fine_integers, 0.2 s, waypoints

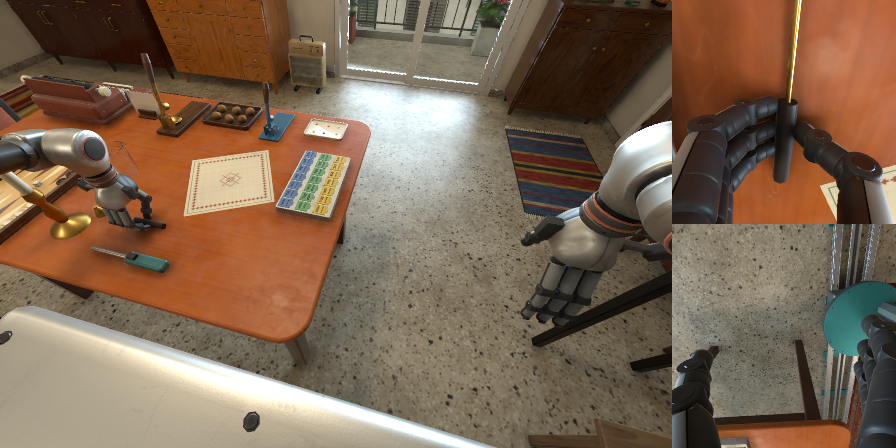R 418 -261 174, 0 0 -100, -100 1 0, 126, tips 0 -75 145, 23 74 147, 0 74 147, -23 74 147. L 437 651 19, 0 0 -100, 100 -1 0, 13, tips 0 16 145, 23 -14 147, 0 -14 147, -23 -14 147. Base. Head 14 52. Camera 123 19 586, 60 15 -78, 25 -97 0
41787,-26149,17363,22089,-22335,-45,12610,0,-7531,14509,2303,7364,14674,0,7364,14674,-2303,7365,14673,43737,65111,1877,-22266,-22147,23,1273,0,1649,14459,2303,-1393,14672,0,-1394,14665,-2303,-1385,14670,0,0,0,2521,9026

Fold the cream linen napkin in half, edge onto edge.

41787,-26144,17365,22090,-22335,-45,12610,0,-7528,14510,2303,7360,14675,0,7360,14675,-2303,7360,14675,43730,65094,1875,-22263,-22147,17,0,0,1349,14359,2303,-1093,14622,0,-1144,14615,-2303,-1135,14620,-1,7,0,2527,9029
